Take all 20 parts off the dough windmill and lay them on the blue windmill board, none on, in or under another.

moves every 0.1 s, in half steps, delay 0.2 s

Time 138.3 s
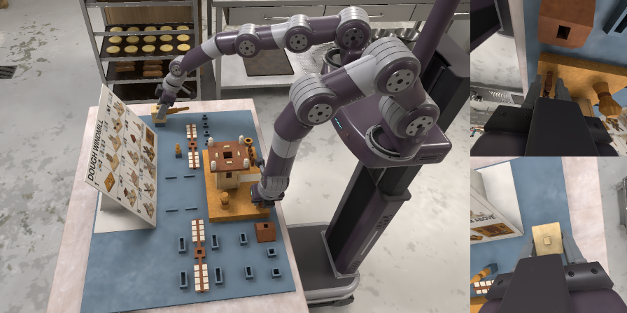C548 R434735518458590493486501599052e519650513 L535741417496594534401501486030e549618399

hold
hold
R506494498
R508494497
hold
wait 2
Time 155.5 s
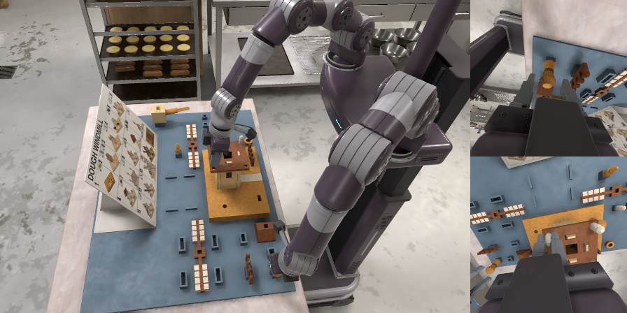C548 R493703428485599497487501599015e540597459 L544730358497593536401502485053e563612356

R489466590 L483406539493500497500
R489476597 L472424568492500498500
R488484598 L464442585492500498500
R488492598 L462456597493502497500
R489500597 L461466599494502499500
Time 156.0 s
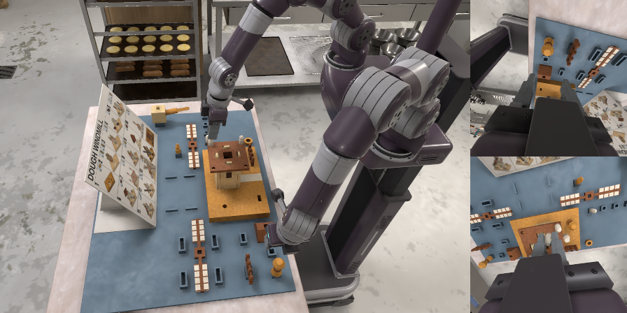C548 R491694446485599497487501599015e540586471 L540709363497596529401501485053e565590367

R490508594 L464470600494500499500
R489516593 L463472601494500499500
R490526594 L462476604493500500500
R490534592 L462480604493500500500
R489540590e466524550 L460482605493500500500e491494543
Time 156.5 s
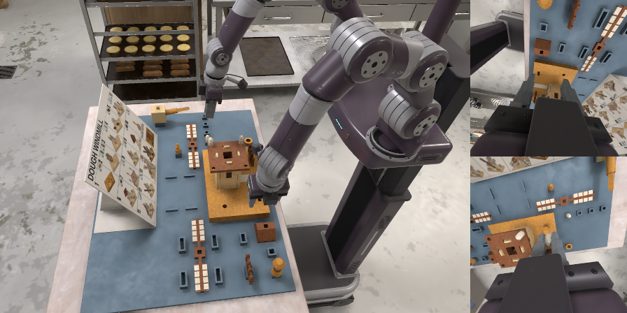C548 R486696474486599497487501599015e537584485 L529699391499598521401502485053e560581388

R490544584 L462484604494500499500
R491550582 L460488605494500499500
R491556579 L462492607493500500500
R490558577 L460494605493500500500
R492560573 L461496602494500499500
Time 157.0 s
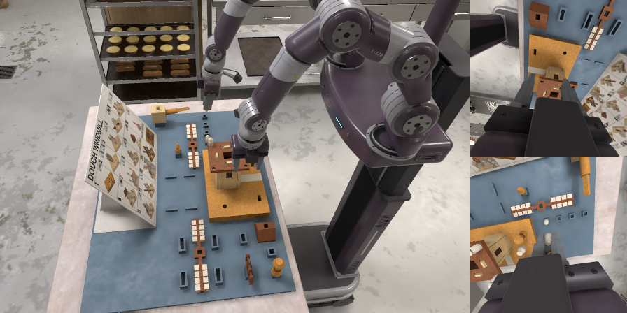C548 R484706495486599497487501599015e529591498 L519695415500599514401502485053e555578408

R492564569 L464500603494500499500
R492566566 L464504603493500500500
R492566566 L461508602493500500500
R494564562 L461516599493500500500
R495560557 L463526598493500500500
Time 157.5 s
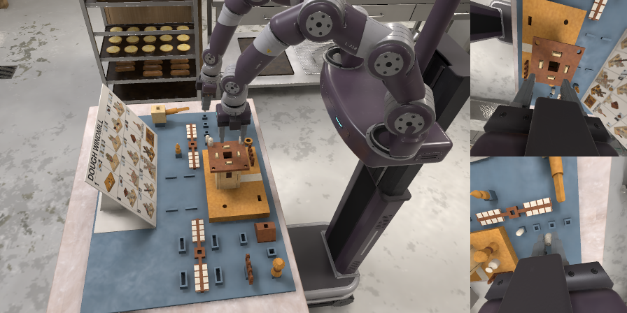C548 R480725516486599497487501599015e523606512 L507696446501600505401502485053e551584426

R496546544 L467546586494500499500
R498530528 L473568570496502501500
R500516514 L481586547494502502500
R501504504 L490594524494500502500
L496582508496500501500
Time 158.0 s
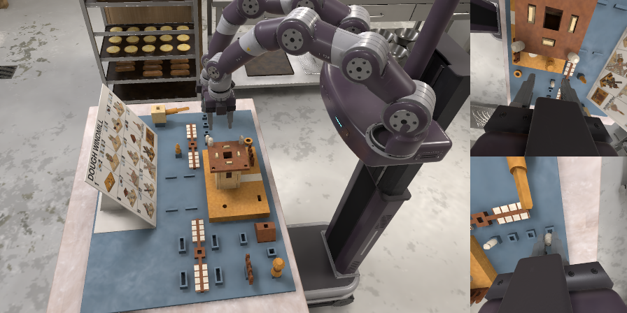C548 R478738529486599498487500599015e521620521 L498708468503600497401502486053e544603442

L502560499
L502532499499500503500
L503514498
hold
hold
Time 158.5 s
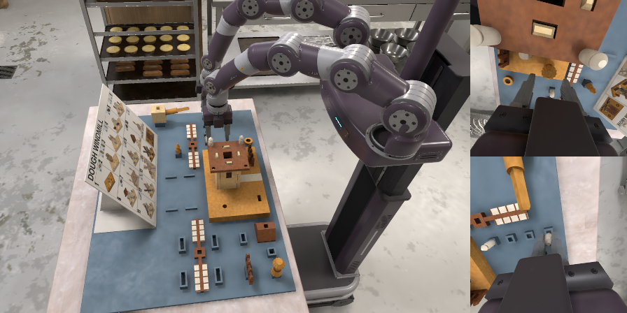C548 R478738529485599498487500599015e521621521 L496724470503600494401502485053e541621447

L502498499500500500500
hold
hold
L503498498
hold
R504496495 L504498495
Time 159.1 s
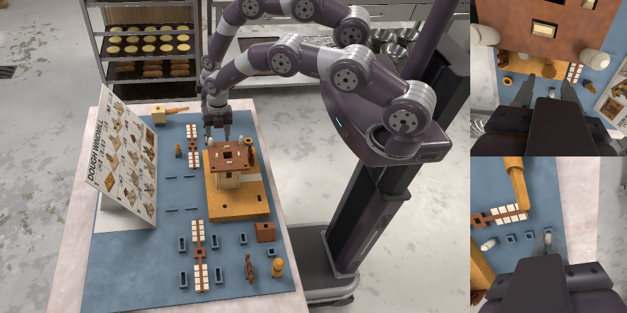C548 R478738529485599498487500599015e521621521 L496724470502600494401501485053e541621447

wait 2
L503498498
hold
R503500498 L503500498
R503508498499500503500 L504508495498500501500
R504518499 L504520492496500501500
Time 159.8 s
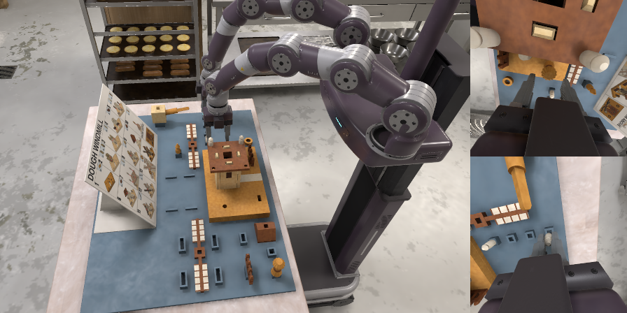C548 R478738529485599498487500599015e521621521 L497724470502600494401501485053e541621447

R503520501499500503500 L504538492496500501500
R503518501 L503550493
R504516499 L503542493
R502514499 L501526494
R503508498 L502510496
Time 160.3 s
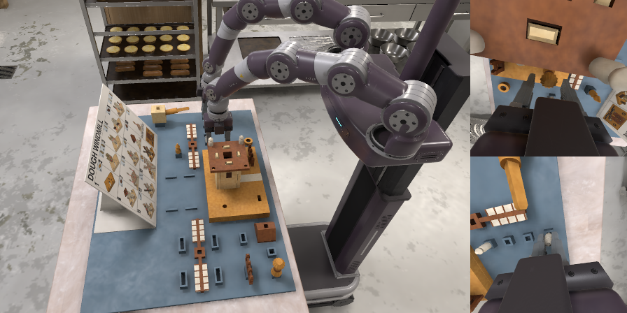C548 R479743529484599497487501599015e521625522 L497732468502600491401501485053e541629448

R503504498
hold
hold
hold
hold
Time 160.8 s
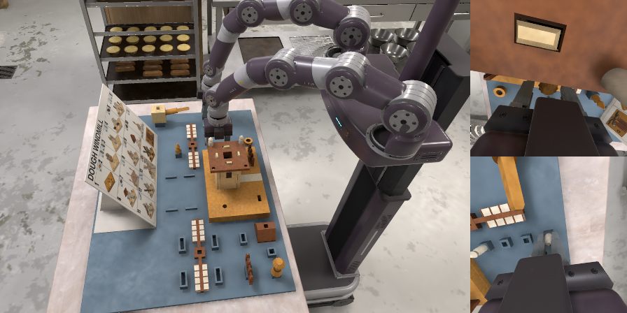C548 R479745529484599498487500599015e521628522 L497736468502600491401501485053e541632447

hold
R502500499500500500515 L502498499500500500472
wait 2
L503498498
R503490498 L503490498
R506480498 L503474498
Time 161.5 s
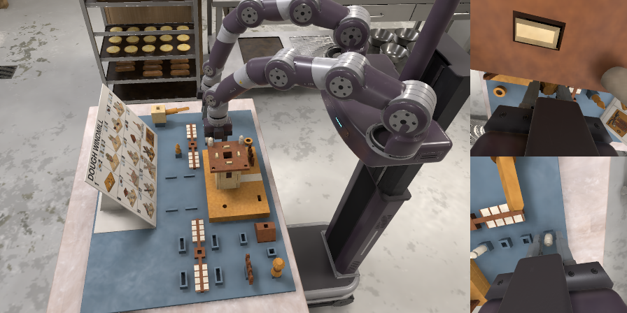C548 R479746529484599497487501599030e521628522 L497736468502600491401501485034e541632447

R509466499 L503450498501502502500
R512450499 L503430498500504500500
R512438496 L505412494499506498500
R513430494 L508398490499508498500
R514428485 L509392484500510500500
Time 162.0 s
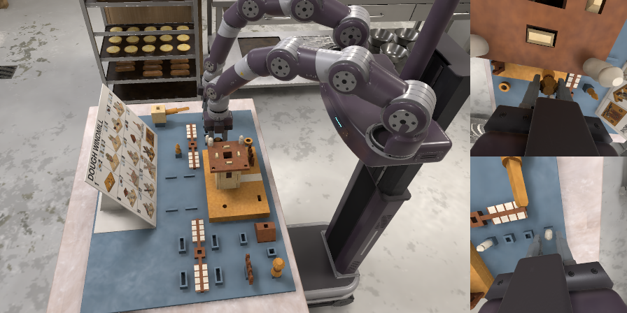C548 R480739529483599497487500599030e522621522 L497727468501600491401500487034e541623447

R516430474 L514392478499512498500
R516434460 L521400464499512498500
R514440449 L528410445499510498500
R512450440 L537432426499510498500
R514458435 L544464412499510498500
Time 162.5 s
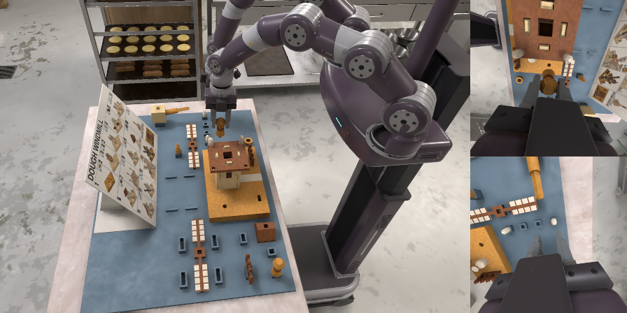C548 R483721524483599498487500599030e526603518 L499700464500600491400500497034e547598442

R511464432 L547486402499512498500
R510470430 L549498401497512499500
R509472428500498500500 L550506400497510499500
R511472427 L550512400497510499500
R509472426 L550516400499510498500
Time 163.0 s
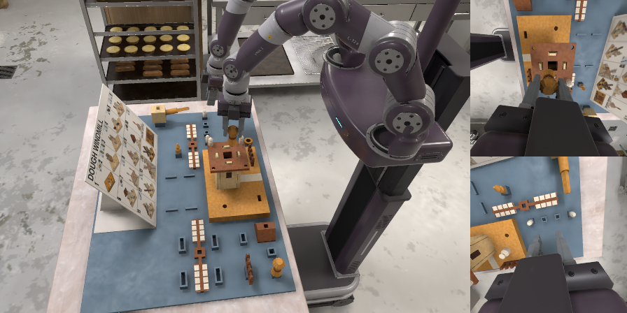C548 R486710507484599498487500599030e529593506 L510691441499600492400500507034e554581429

R509472426 L550520400499512498500
R511474427499500498500 L549526401497512499500
R512474429 L548530404497510499500
R509474428 L547534407497510499500
R509474428 L546538408497510499500
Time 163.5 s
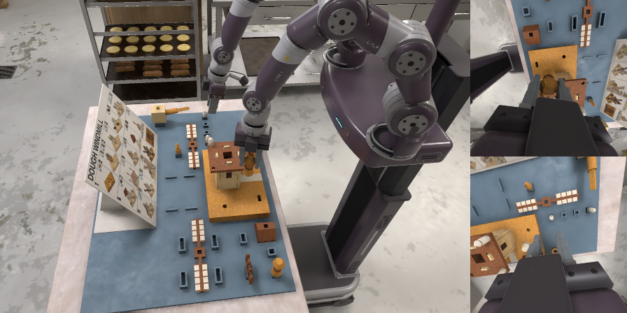C548 R488703488484599498487500599030e532587493 L522696415499600492401500517034e557577415

R509474428e510494479 L545542411497510499500e485524440
R511476427 L545546411497512499500
R511480427 L542554416497512499500
R509484428 L539564422497510499500
R507494437 L532572437498510501500
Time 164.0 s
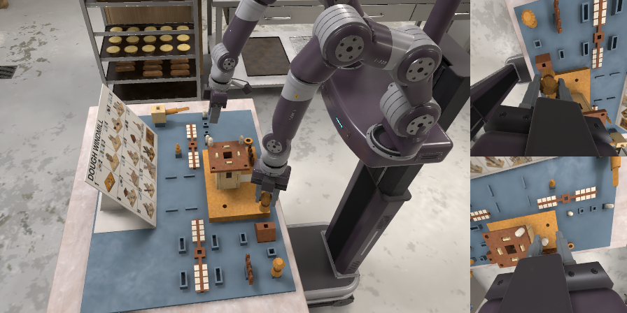C548 R490697468484599498487500599030e538583482 L534707391498600492404501527034e555582399

R504506449 L523578455498510501500
R502514467 L513570474497508499500
R500516486 L506550488497506499500
R501512497 L503528498
R501504502
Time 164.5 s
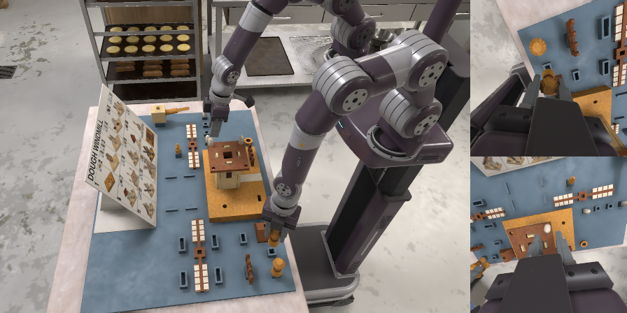C548 R491697452484599498487500599030e539586473 L541727376498600492407501536034e557601387

R504500502500498500500
hold
R501498502500500500500
R501498502
hold
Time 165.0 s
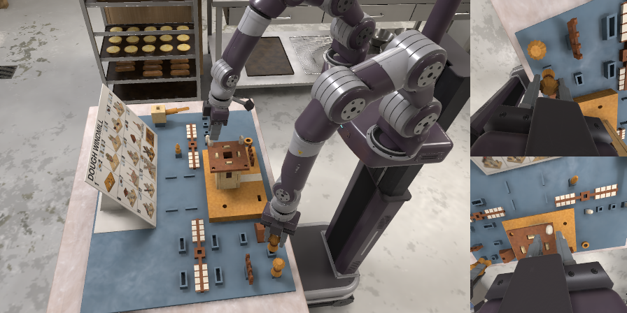C548 R491698452485599498486500599030e539587472 L541730376498600491407501537034e558605387

L502498503
R503500505 L502498506
R503500508 L499498506
hold
R501498502
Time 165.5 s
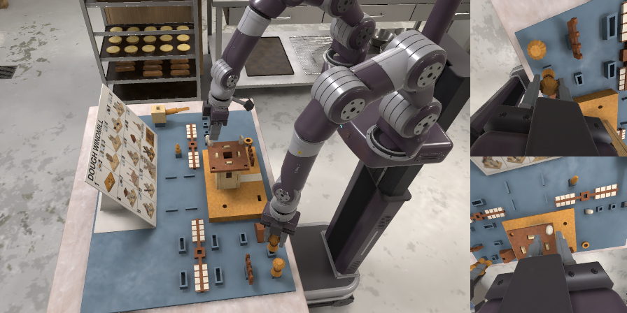C548 R491699452485599498486500599030e538587473 L541730376498600491407501537034e558605388

hold
L504500502
R501506502 L504508502
R498516504502502499500 L505518504
R495530503 L505524504
